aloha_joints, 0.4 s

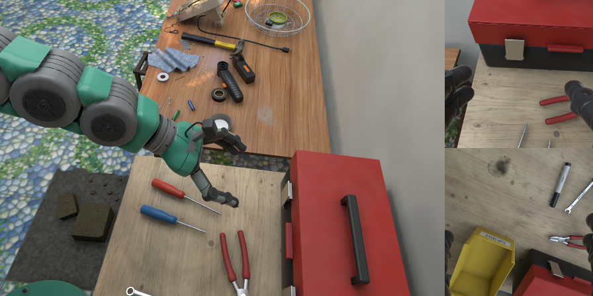R joints 30 3 4 19 -7 32 -101, 416 -474 303, 0 0 -100, 35 94 0, 126, tips 0 -75 146, 12 74 147, -12 74 147. L joints -54 11 23 18 -20 6 66, 746 -243 178, 54 -58 -61, -74 -67 -1, 92, tips 0 55 146, 12 -54 147, -12 -54 147. Camera 537 -393 654, 41 36 -84, 74 -67 7
[-0.947, 0.199, 0.402, 0.306, -0.346, 0.113, 1.155, 0.73, 0.000, 0.055, 0.146, 0.012, -0.054, 0.147, -0.012, -0.054, 0.147, 0.522, 0.045, 0.064, 0.338, -0.126, 0.552, -1.763, 1.00, 0.000, -0.075, 0.146, 0.012, 0.074, 0.147, -0.012, 0.074, 0.147]

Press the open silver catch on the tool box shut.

[-0.946, 0.195, 0.405, 0.305, -0.344, 0.122, 1.147, 1.00, 0.000, 0.074, 0.145, 0.012, -0.074, 0.146, -0.012, -0.074, 0.146, 0.522, 0.045, 0.063, 0.338, -0.126, 0.551, -1.763, 1.00, 0.000, -0.075, 0.146, 0.012, 0.074, 0.147, -0.012, 0.074, 0.147]
